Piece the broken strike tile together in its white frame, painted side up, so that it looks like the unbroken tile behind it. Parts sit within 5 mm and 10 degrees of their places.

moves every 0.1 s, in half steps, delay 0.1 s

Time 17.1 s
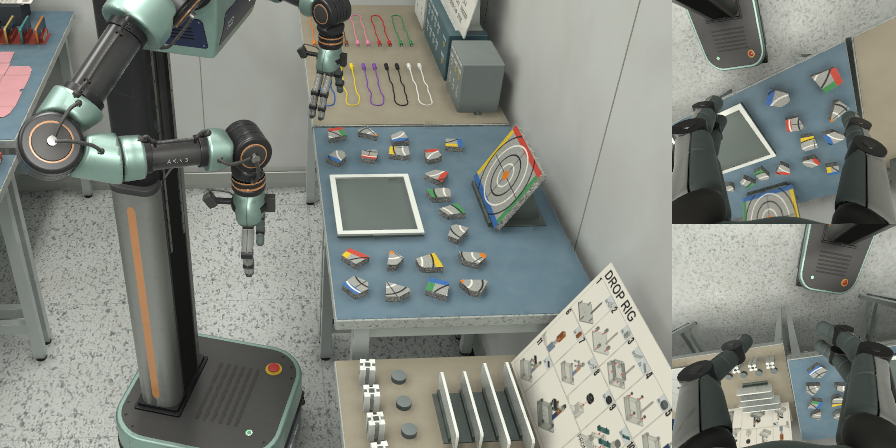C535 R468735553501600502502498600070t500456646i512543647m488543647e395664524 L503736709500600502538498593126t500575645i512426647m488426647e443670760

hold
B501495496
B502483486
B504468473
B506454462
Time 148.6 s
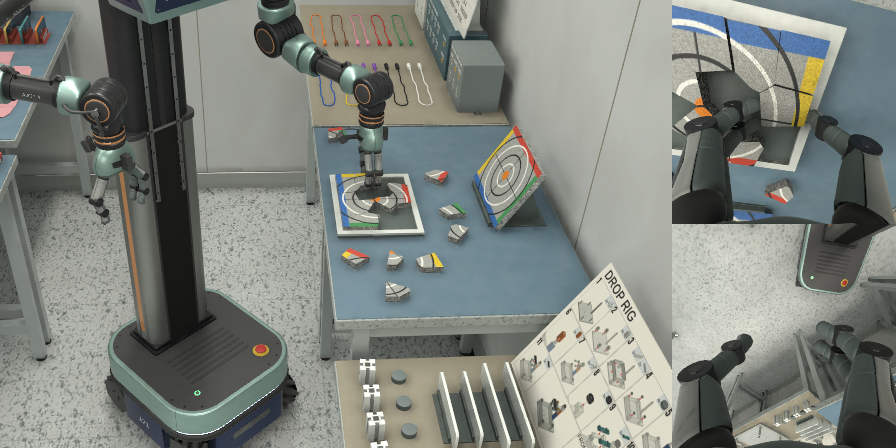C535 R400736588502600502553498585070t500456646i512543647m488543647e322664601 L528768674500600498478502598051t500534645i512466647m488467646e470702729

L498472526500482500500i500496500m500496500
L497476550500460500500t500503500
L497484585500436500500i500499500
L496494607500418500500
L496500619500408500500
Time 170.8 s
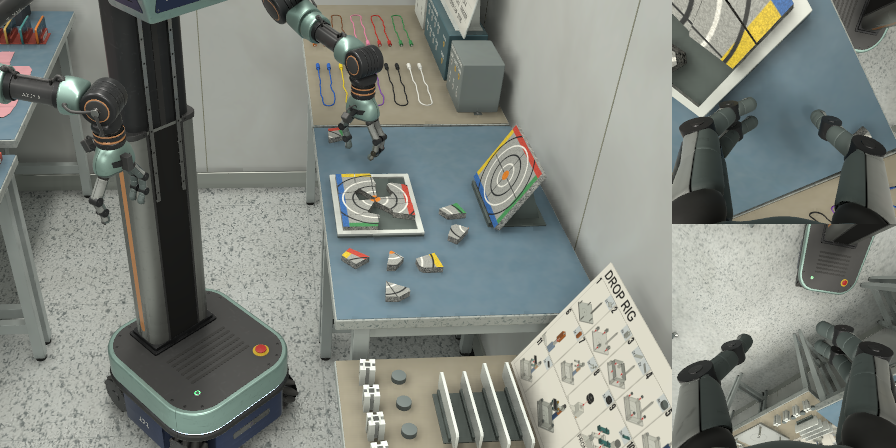C535 R400735588502600502553498585070t500456646i512543647m488543647e322664601 L523763702502600499423502564060t500539646i512462647m488462647e473688763

L448500620500542502500
L454504602500538500500
L461508587500534500500
L471510560500524500500
L482510538500514502500
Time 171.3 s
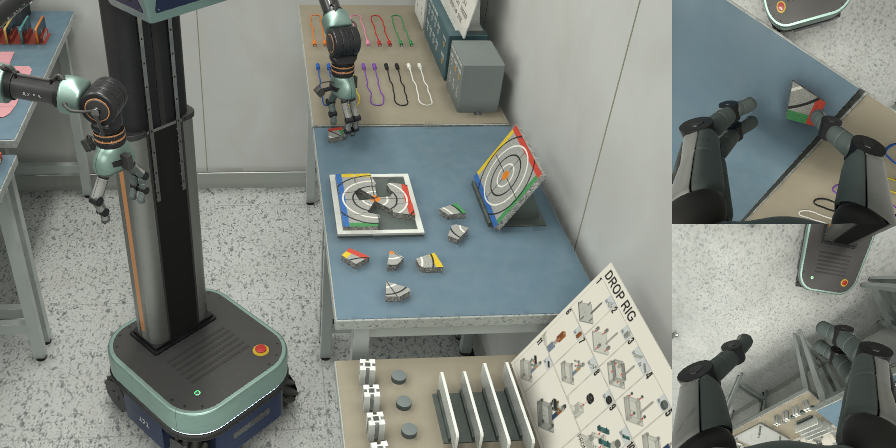C535 R400735588502600502553498585070t500456646i512543647m488543647e322664601 L510764732501600498453502588060t500539646i512462647m488462647e484654789

L493506517
L497502508502502500500
hold
hold
hold
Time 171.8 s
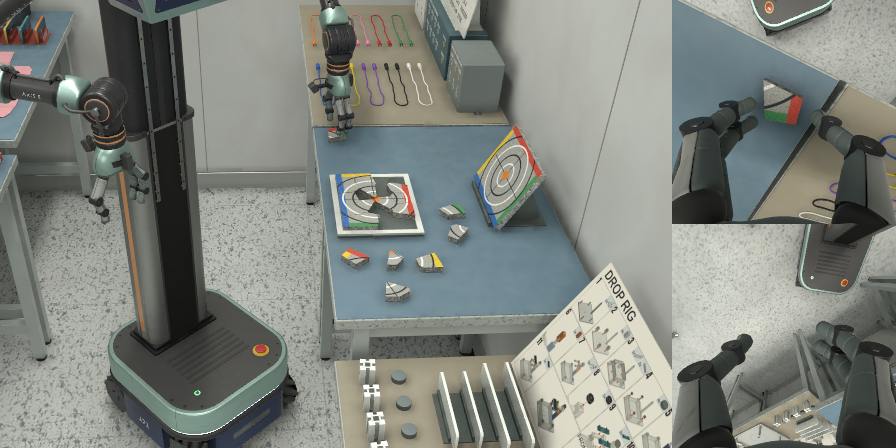C535 R400735588502600502553498585070t500456646i512543647m488543647e322664601 L508765735501600498456502590060t500539646i512462647m488462647e485653790

hold
L500500498
hold
hold
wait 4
L500514500
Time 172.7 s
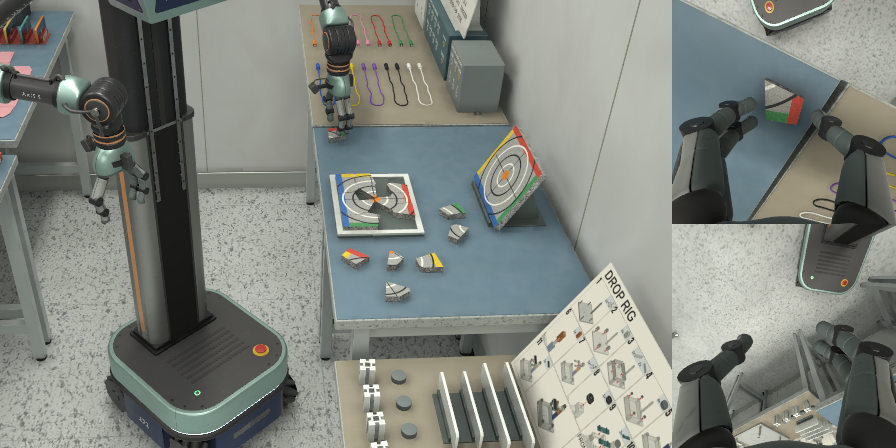C535 R400735588502600502553498585070t500456646i512543647m488543647e322664601 L508765735501600499456502590060t500539646i512462647m488462647e484654789

L498530500
L498530498
L498518500
L500508500
hold
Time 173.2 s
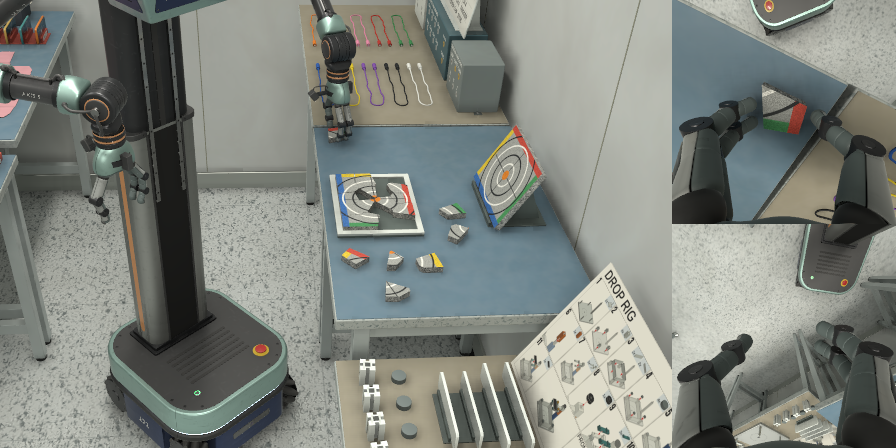C535 R400735588502600502553498585070t500456646i512543647m488543647e322664601 L508771735501600499456502590060t500539646i512462647m488462647e477661787

hold
hold
Lt500496500i500504500m500504500
Lt500488500i500512500m500512500
Lt500488500i500512500m500512500
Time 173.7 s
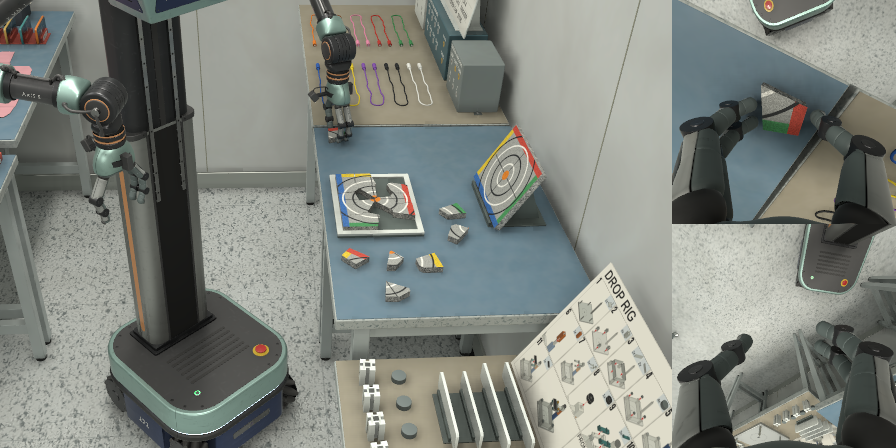C535 R400735588502600502553498585070t500456646i512543647m488543647e322664601 L508771735501600499456502590057t500537646i512464647m488464647e476661787

Lt500498499i500502499m500502499
Lt500496499i500503499m500503499
Lt500491497i500506498m500506498
Lt500488497i500508498m500508498
hold
Li500509499m500509499
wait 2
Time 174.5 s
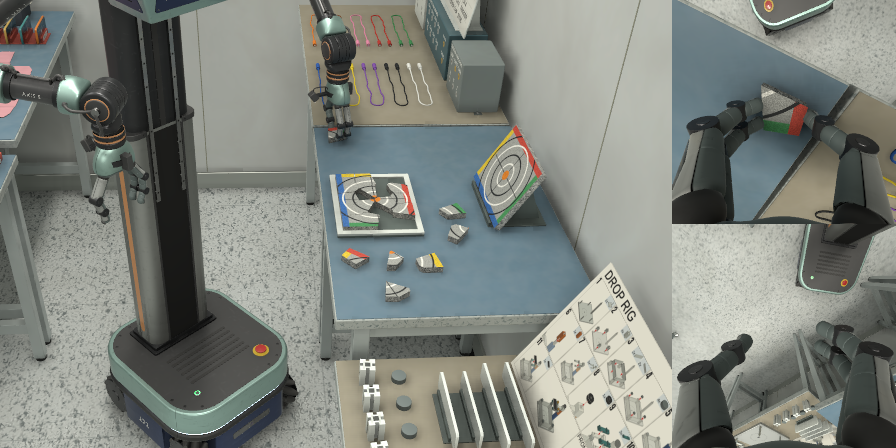C535 R400735588502600502553498585070t500456646i512543647m488543647e322664601 L508771735501600499456502590043t500530645i512470646m488471647e476662787

L500478500
L501458496500502500500
L510450475500514500500
L522458447500528500500
L537474413500544500500
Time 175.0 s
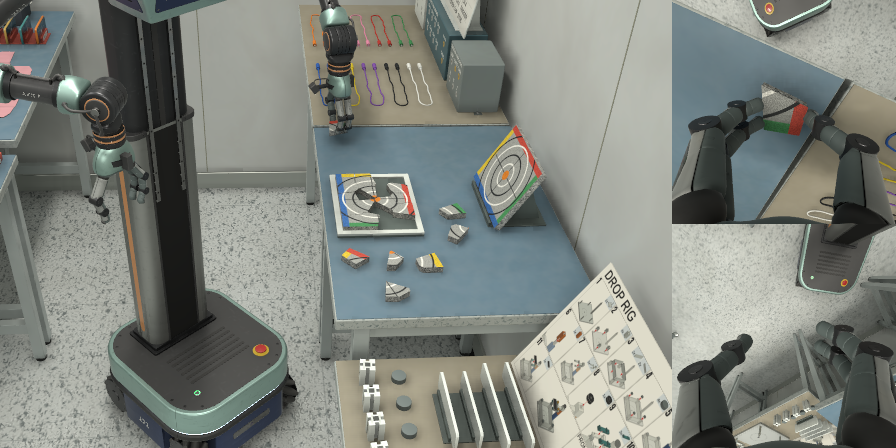C535 R400735588502600501553498585070t500456646i512543647m488543647e322664601 L509764731501600499462502593042t500530645i512471647m488471647e484655789

L547488386500556500500
L549498374500564500500
L552498368500568500500
L554498367500570500500
L554498367500568500500
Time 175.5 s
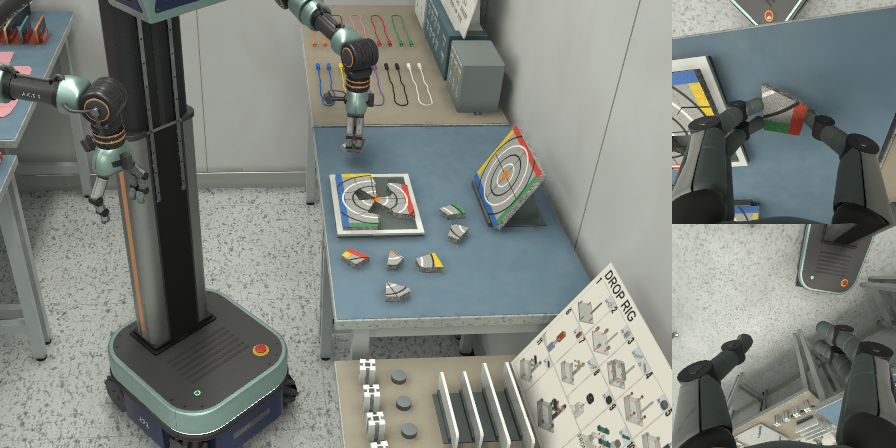C535 R400735588502600501553498585070t500456646i512543647m488543647e322664601 L521762701500600498514502599042t500530645i512471647m488471647e474685768

L554498369500568500500
L554498367500570500500
L552498370500568498500
L552498370498568498500
L554496371498568498500
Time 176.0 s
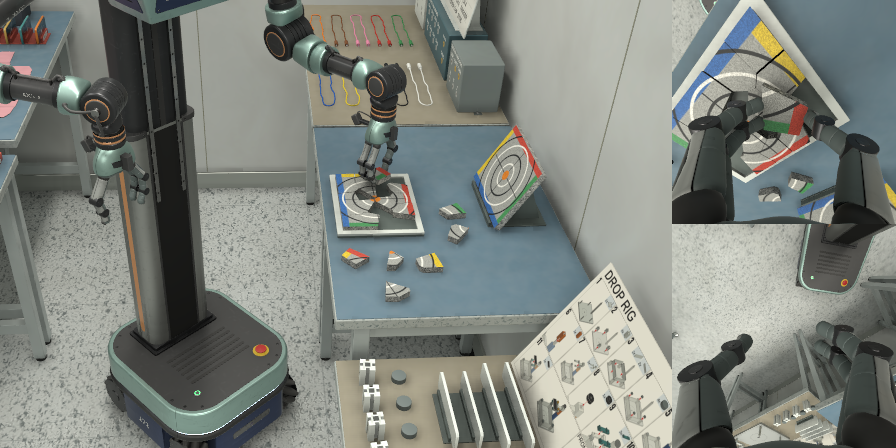C535 R400735588501600502553498585070t500456646i512543647m488543647e322664601 L535762666498600499568502573042t500530645i512471647m488471647e477701725

L553496374500566500500
L547500388500560500500
L540504405498552498500
L528508435498536498500
L516508460498522498500
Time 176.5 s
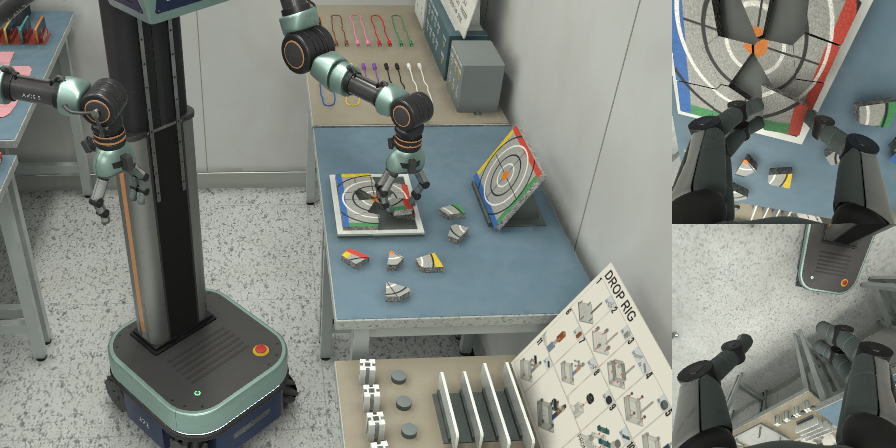C535 R400736587501600502553498585070t500456646i512543647m488543647e322664601 L547763635498600500596502526042t500530645i512471647m488471647e491693691

L507504483498510500500
L503500496498504500500
hold
hold
L500498502
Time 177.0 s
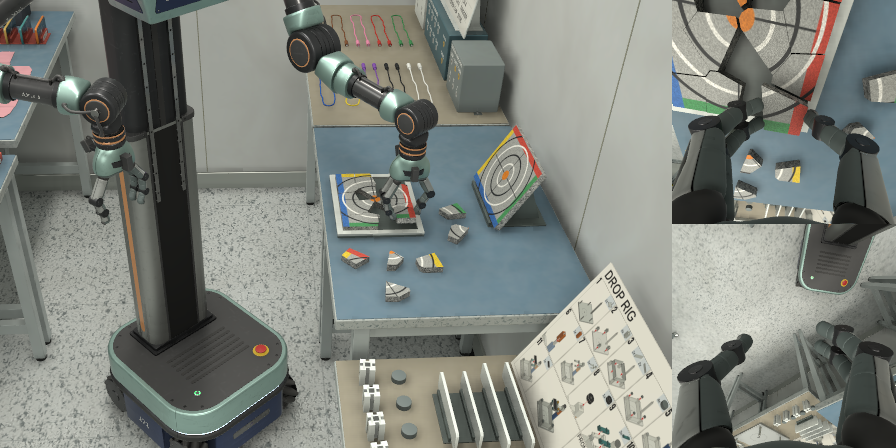C535 R400736588502600502553498585070t500456646i512543647m488543647e322663601 L548764633498600499598502522042t500530645i512471647m488471647e493692688

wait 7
L499496504
hold
hold
hold
hold
hold
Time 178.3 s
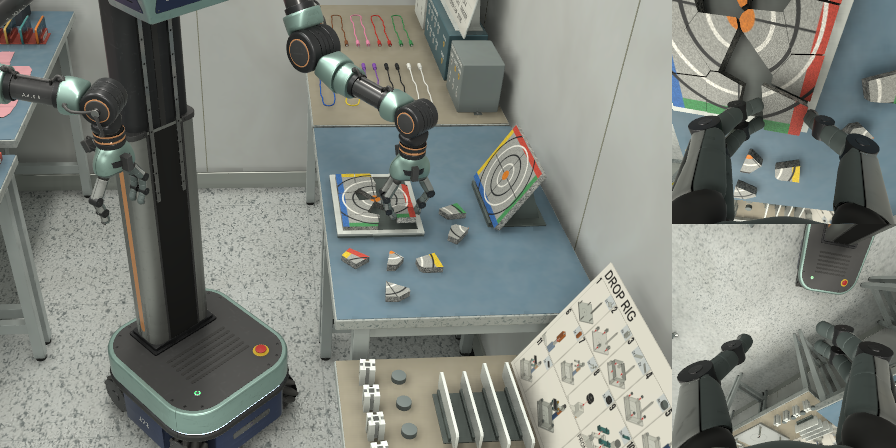C535 R400736588501600502553498585070t500456646i512543647m488543647e322664601 L548764633498600499598502522042t500530645i512471647m488471647e493692688

hold
L500498502
L500500500
L498504500
L498506502
L500508502
L500510502
L500510502
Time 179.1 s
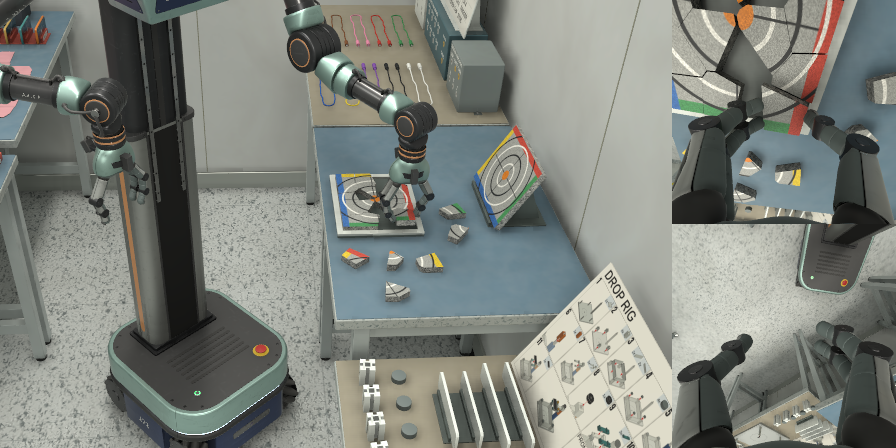C535 R400736588502600502553498585070t500456646i512543647m488543647e322664601 L547766633498600499598502522042t500530645i512471647m488471647e493692688

L499510504
L502506502
L508504503
L510500501
L508500503
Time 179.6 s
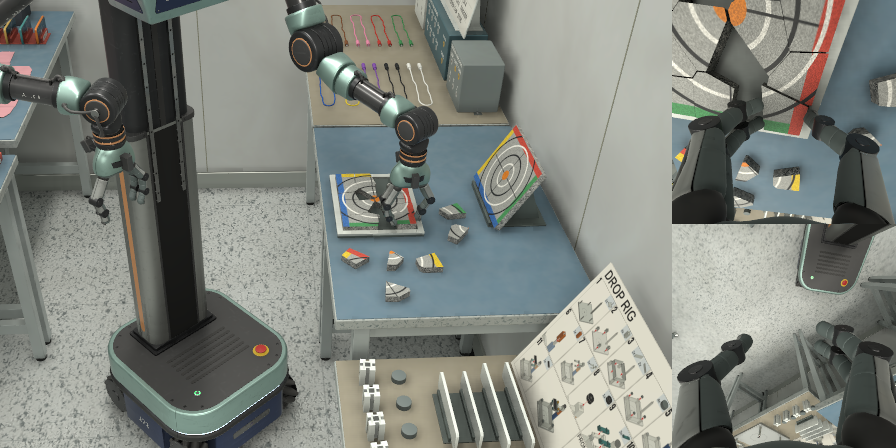C535 R400736588502600502553498585070t500456646i512543647m488543647e322664601 L549768633498600499598502522042t500530645i512471647m488471647e494691687

L502502502
L500502502
L500500502
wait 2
Lt500494499i500505499m500505499
L500498502t500499500i500501500m500501500
Lt500501500i500499500m500499500
L500494502t500503500i500497500m500497500
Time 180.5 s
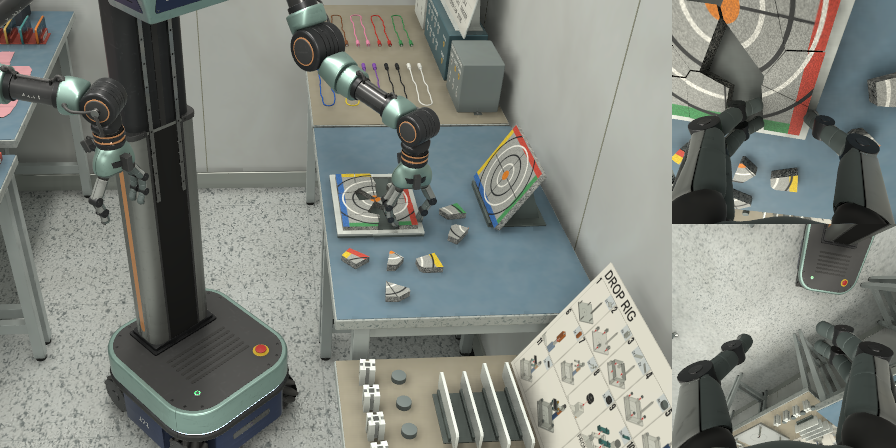C535 R400736588502600502553498585070t500456646i512543647m488543647e322664601 L549769633498600499598502522045t500531645i512470647m488470647e495690687

L500478502t500504500i500496500m500496500
L501458506t500505500i500495500m500495500
L510446528
L520446554
L530466573
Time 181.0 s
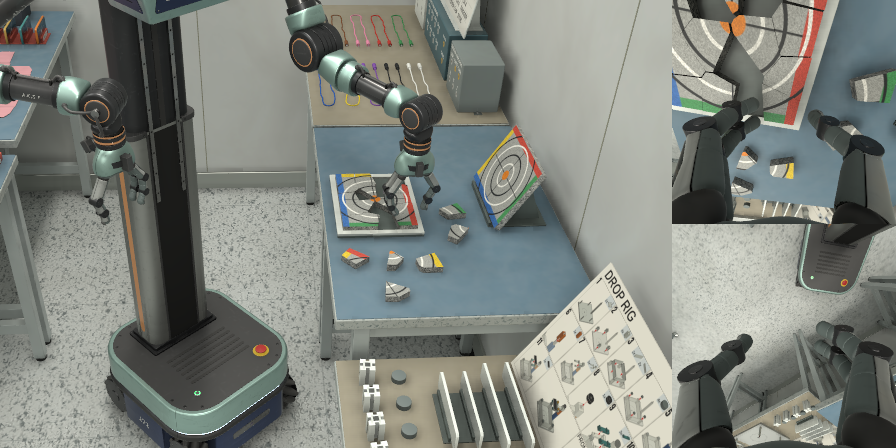C535 R400736587502600502553498585070t500456646i512543647m488543647e322664601 L551760636498600499598502522054t500536645i512465647m488465647e494692690

L533486580
L529498565
L518500543m500500499
L507500519
hold
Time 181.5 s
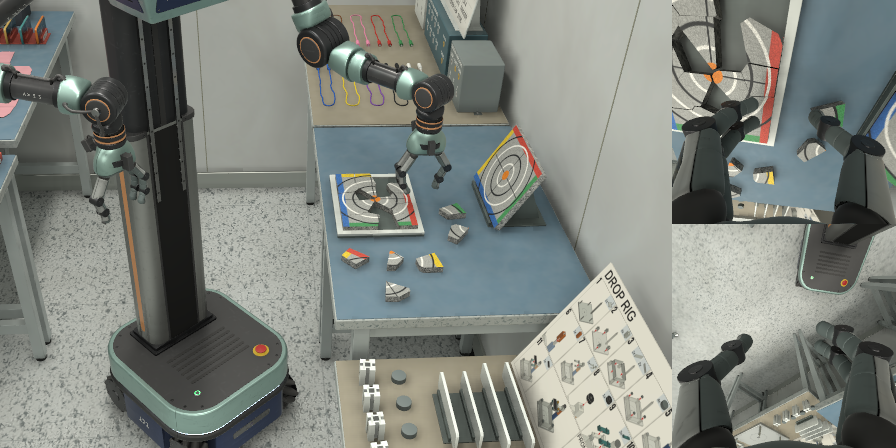C535 R400735588501600502553498585070t500456646i512543647m488543647e322664601 L558757651498600499598502522055t500536645i512464647m488465647e498694702

hold
hold
B500499500
L499498504 B504494500
B512485500
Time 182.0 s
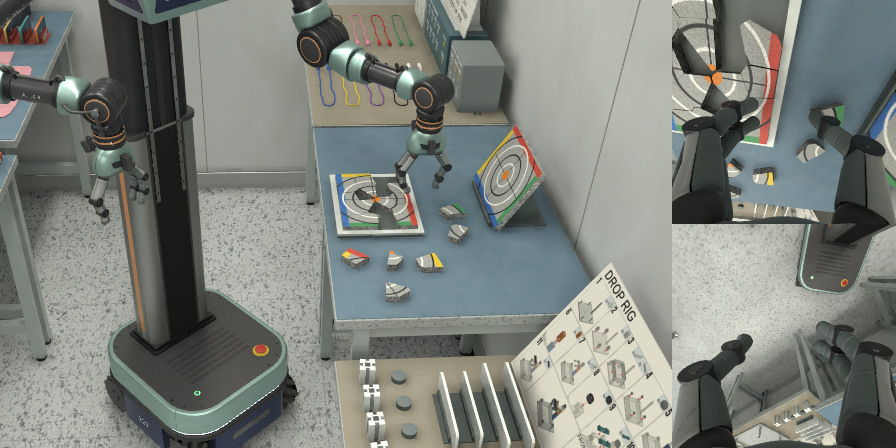C535 R400735588501600502553498585070t500456646i512543647m488543647e322664601 L557757650498600499598502522055t500537645i512464647m488465646e498694702

B521474499
B528463499
B534455499
B538450499
B540448499
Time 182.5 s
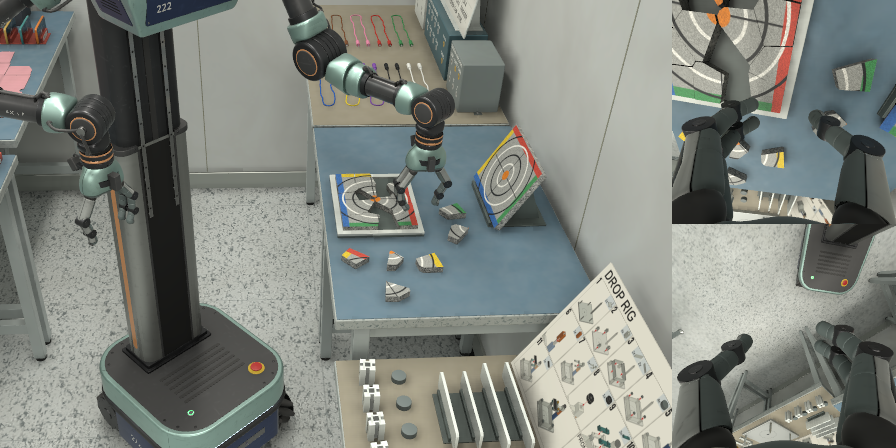C535 R398735567501600501554498584070t500456646i512543647m488543647e320664583 L555757629498600499598502522055t500537645i512464647m488465646e496694684

B540449499
B536453499
B531460499
B524469499
B517478499
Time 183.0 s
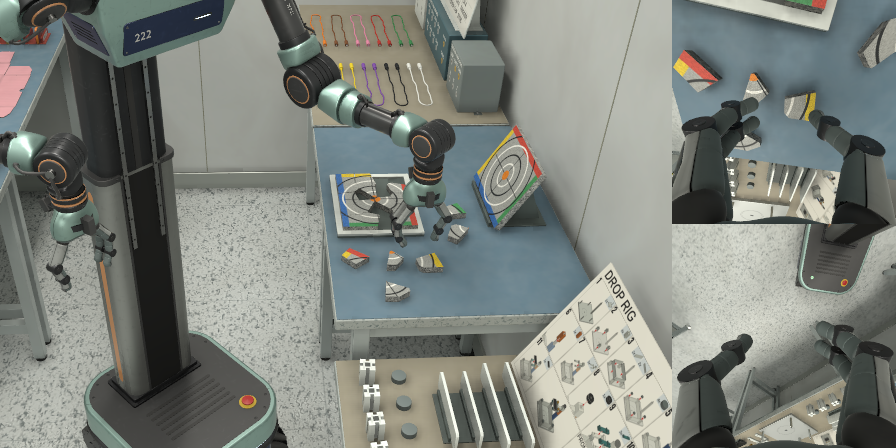C535 R394736535502600502554497584070t500456646i512543647m488543647e317663552 L552757598498600500598502521055t500537645i512464647m488465646e493694653

B508489500
hold
hold
hold
hold
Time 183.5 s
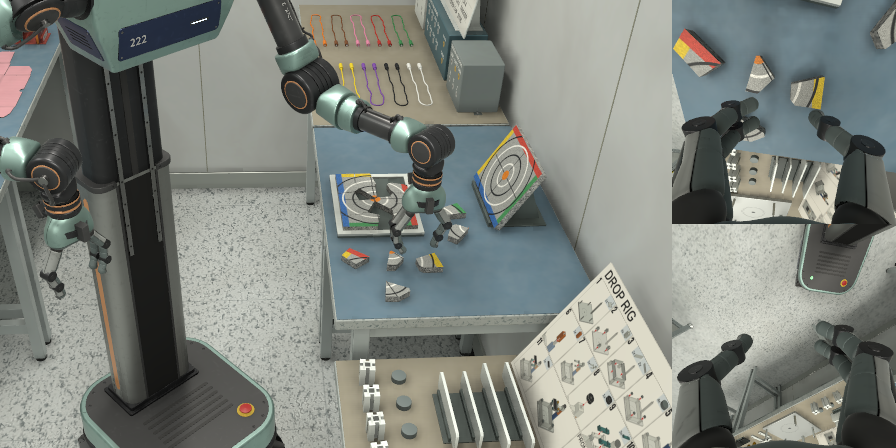C535 R394735532502600501554498584070t500456646i512543647m488543647e316664545 L552757594498600499598502521055t500537645i512464647m488465646e492694646

hold
hold
hold
hold
hold
